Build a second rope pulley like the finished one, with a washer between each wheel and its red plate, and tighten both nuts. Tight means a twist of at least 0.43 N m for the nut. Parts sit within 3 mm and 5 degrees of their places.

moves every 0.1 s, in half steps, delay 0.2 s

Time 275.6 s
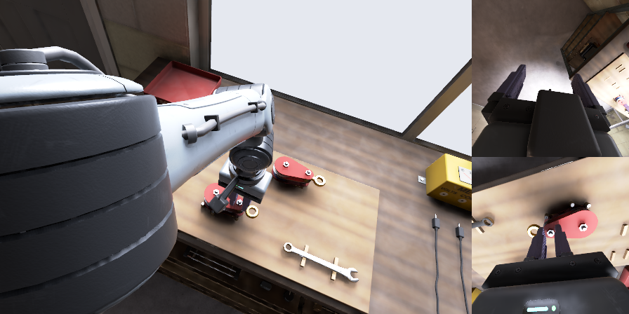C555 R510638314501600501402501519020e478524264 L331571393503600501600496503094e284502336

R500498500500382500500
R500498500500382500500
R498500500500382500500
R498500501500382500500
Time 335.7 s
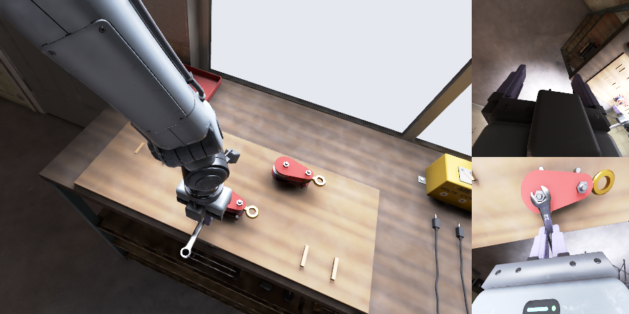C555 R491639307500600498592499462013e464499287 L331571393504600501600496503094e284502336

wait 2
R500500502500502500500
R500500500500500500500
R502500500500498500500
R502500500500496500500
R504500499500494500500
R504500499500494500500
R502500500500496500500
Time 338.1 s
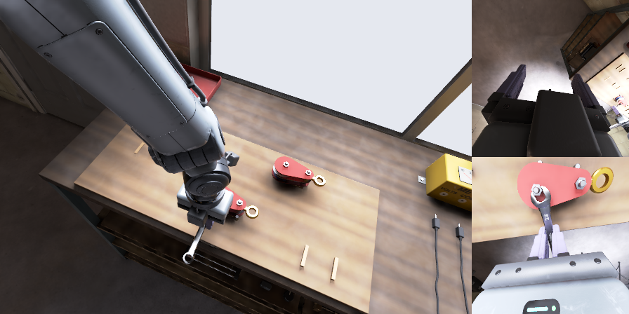C555 R492639304500600498594500467013e464499287 L331571393504600501600496503094e284502336

R500500492
R500500494
hold
hold
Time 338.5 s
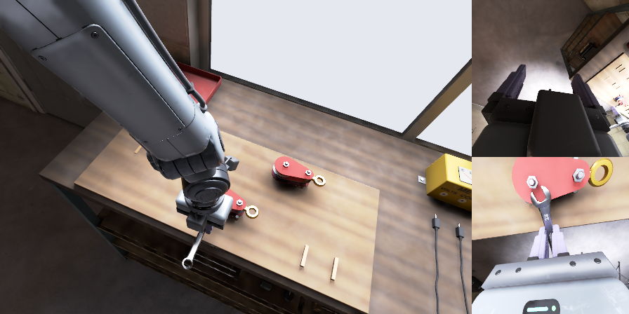C555 R492639302500600498594500467013e464499286 L331571393504600501600496503094e284502336

hold
R500492500
R499486498
R499482498
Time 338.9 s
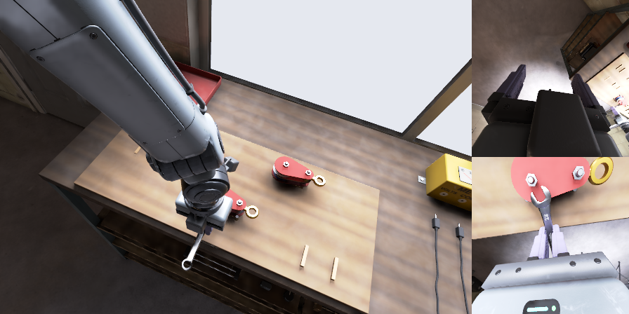C555 R492638301500600498594499467013e463498286 L331571393504600501600496503094e284502336

R500480498
R502476499
R505476497
R512478495500502500500
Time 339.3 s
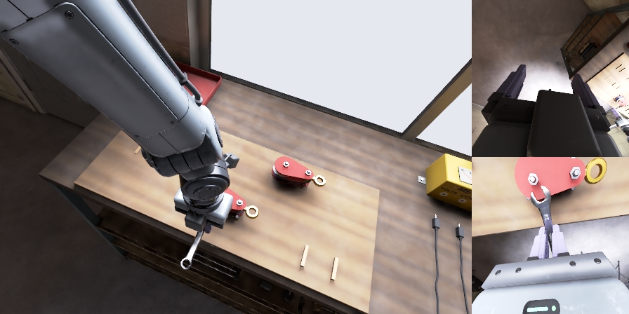C555 R492634301500600498594499467013e460495285 L331571393504600501600496503094e284502336

R520482493500506500500
R529488493500514500500
R534494494500522500500
R535498492500526500500
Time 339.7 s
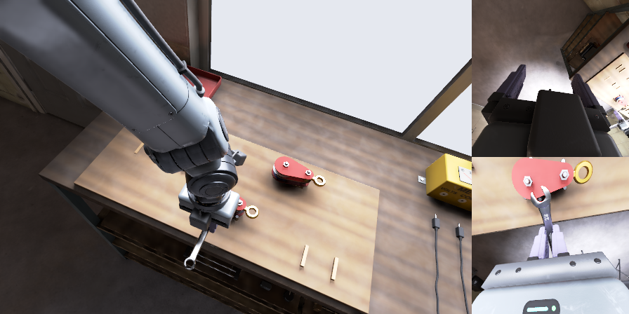C555 R496630300500600499592499462013e459493283 L331571393504600501600496503094e284502336

R537500493500526500500
R539500493500528498500
R539500493500530500500
R539500491500530500500
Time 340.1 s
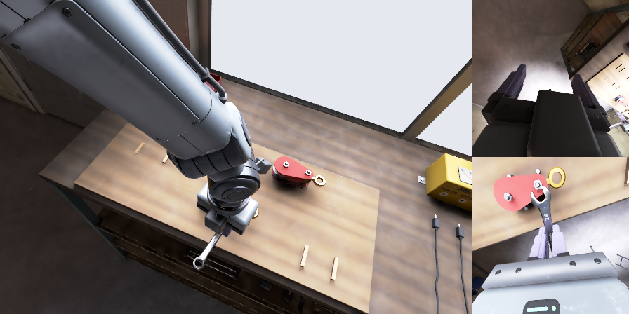C555 R504630298500600499583499444013e462496281 L331571393504600501600496503094e284502336

R541500492500530498500
R543500492500530498500
R544500491500532500500
R546500491500532500500
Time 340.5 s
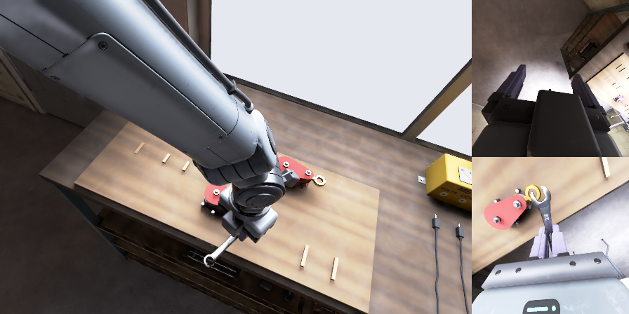C555 R513630296500600499568499426013e465500278 L331571393504600501600496503094e284502336

R546500491500532500500
R546500491500532500500
R548500490500532498500
R546500491500534498500
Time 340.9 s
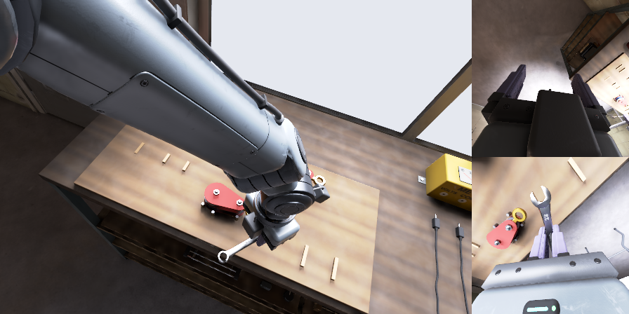C555 R524630293499600499547500412013e469504276 L331571393504600501600496503094e284502336

R545500493500534500500
R546500491500534500500
R548500491500534500500
R548500490500532500500
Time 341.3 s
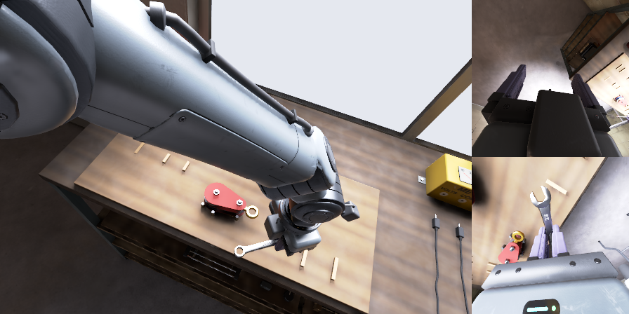C555 R534630291499600500523500403013e472510274 L331571393504600501600496503094e284502336

R546502491500532498500
R544500491500532498500
R543498492500532500500
R545500493498532500500
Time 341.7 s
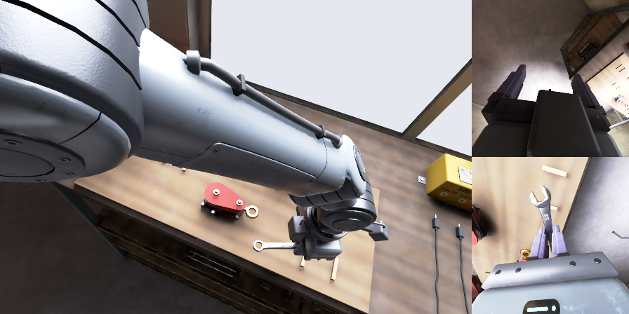C555 R544630288499600500498500400013e476517273 L331571393504600501600496503094e284502336

R543500492498530500500
R541500492500528500500
R541502492500528498500
R537510493500522498500
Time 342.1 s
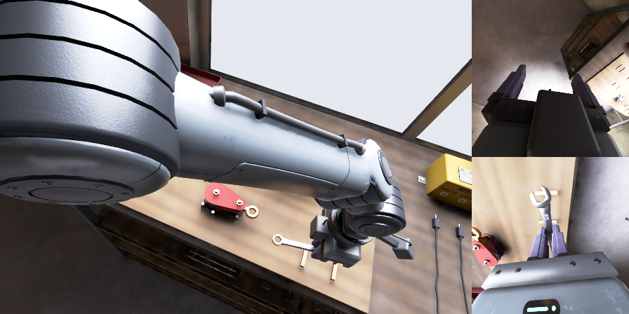C555 R553630286499600500475499403013e479525274 L331571393504600501600496503094e284502336

R530516495500514500500
R517524496
R509530498500502500500
R502532499
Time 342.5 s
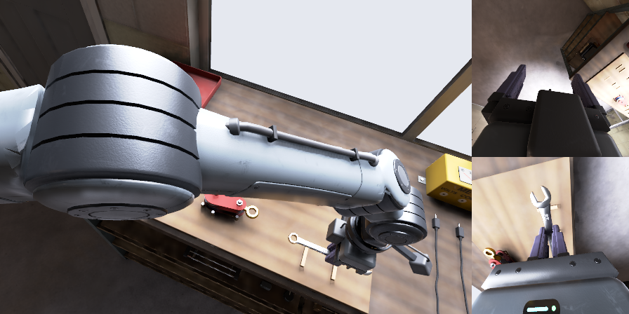C555 R560634284499600500464500407013e481534276 L331571393504600501600496503094e284502336

R500530498
R500528500
R500526502
R500524500
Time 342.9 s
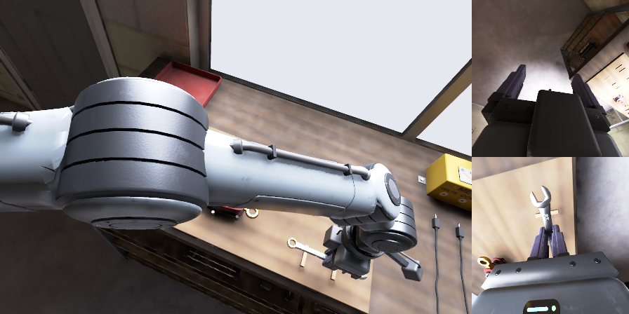C555 R560641284499600500463500407013e482540276 L331571393504600501600496503094e284502336

R500520498
R500518500
R502516500
hold
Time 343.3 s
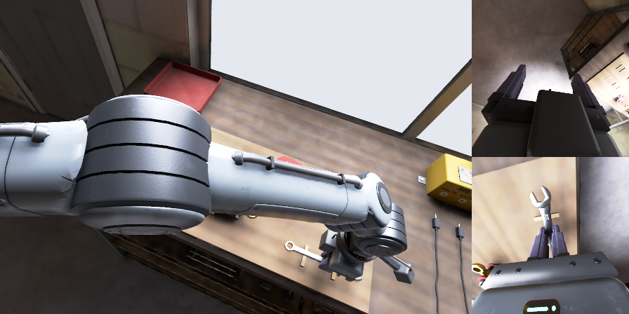C555 R560645284499600500463500407013e483543277 L331571393504600501600496503094e284502336

hold
hold
hold
hold
R500502500
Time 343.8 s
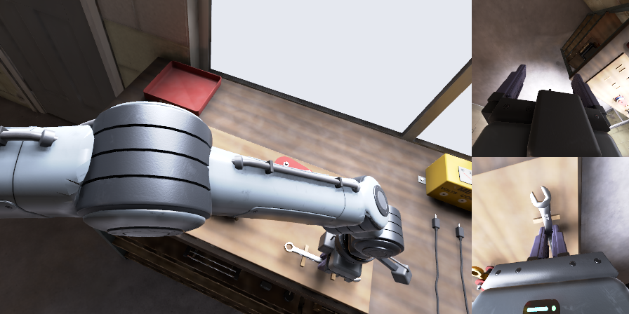C555 R560647284499600500463500407013e483545277 L331571393503600501600496503094e284502336

hold
R500502500
R500502500
R500504500
R500504500
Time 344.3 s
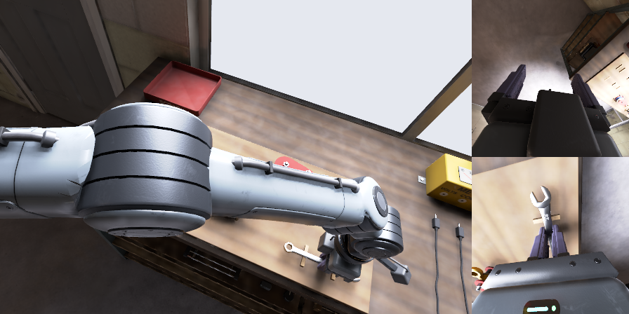C555 R560647284499600500463500407013e483545277 L331571393504600501600496503094e284502336

R500504500
R500504500
hold
R500502500
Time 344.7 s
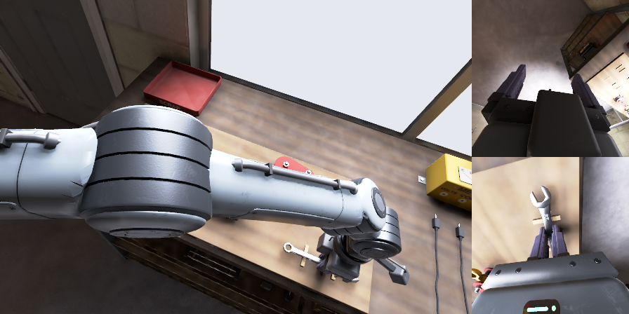C555 R560648284499600500463500407013e483546277 L331571393504600501600496503094e284502336

R500502500
R500502500
hold
hold
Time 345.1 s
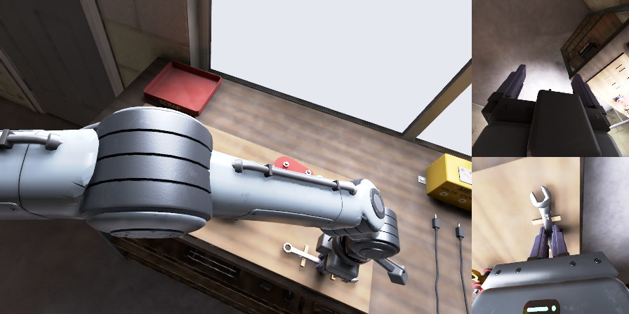C555 R560649284499600500463500407013e483546277 L331571393504600501600496503094e284502336

R500502500500500500515
hold
hold
hold
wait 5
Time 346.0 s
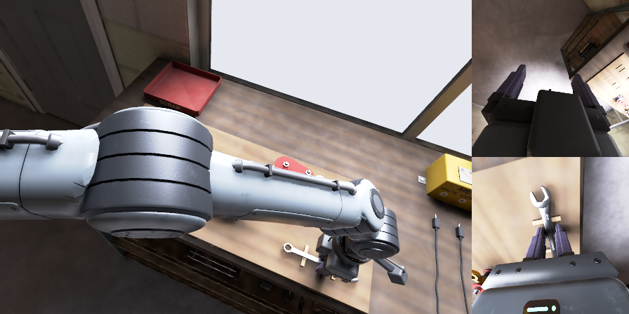C555 R560649284499600500463500407028e483546277 L331571393504600501600496503094e284502336

hold
R500488500
R500476500
R502464500
R500460500500502500503
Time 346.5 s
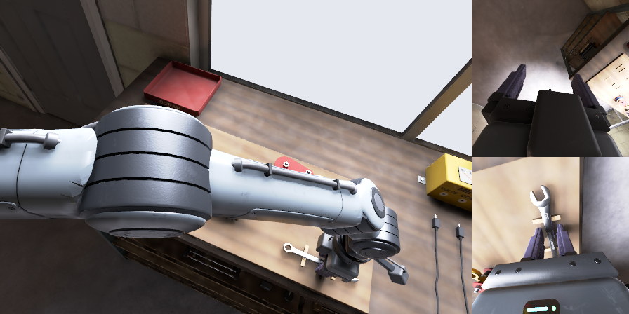C555 R560646284499600500463500407028e483544277 L331571393503600501600496503094e284502336

R500454500500508500500
R496450501500516500520
R487446501500524500500
R477446502500530500540
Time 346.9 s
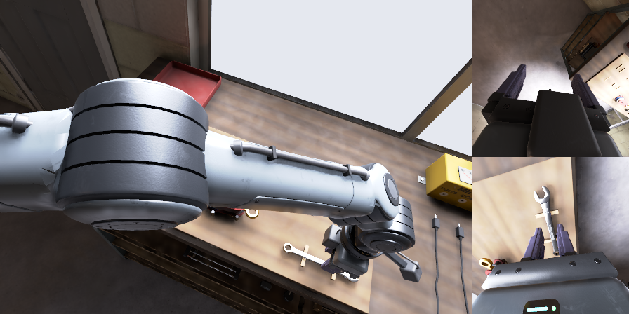C555 R560637284500600500457500410028e482536276 L331571393503600501600496503094e284502336

R464452505500532502500
R450462508500532502531
R443468506500534502500
R438472507500536500512
